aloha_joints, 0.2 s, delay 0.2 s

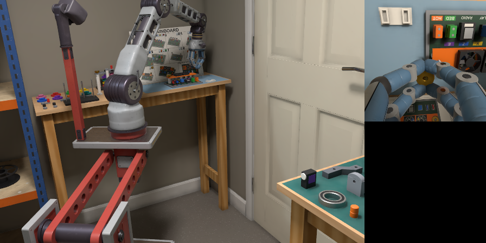R joints 24 34 75 4 74 -151, 899 -235 934, -2 9 -100, -59 80 9, 0, tips 19 -6 146, 18 5 147, -18 6 146, -18 -5 147. Torso joints 263. Base. Camera -1072 -509 1272, 93 18 -32, 17 -98 -6
[0.414, 0.601, 1.306, 0.076, 1.293, -2.638, 0.00, 0.019, -0.006, 0.146, 0.018, 0.005, 0.147, -0.018, 0.006, 0.146, -0.018, -0.005, 0.147, 0.263, 0.000, 0.000, 0.000]

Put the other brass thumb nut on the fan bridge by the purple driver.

[0.408, 0.553, 1.392, 0.080, 1.290, -2.789, 0.00, 0.018, 0.006, 0.141, 0.018, -0.013, 0.137, -0.018, -0.011, 0.138, -0.018, 0.013, 0.138, 0.262, 0.000, 0.000, 0.000]
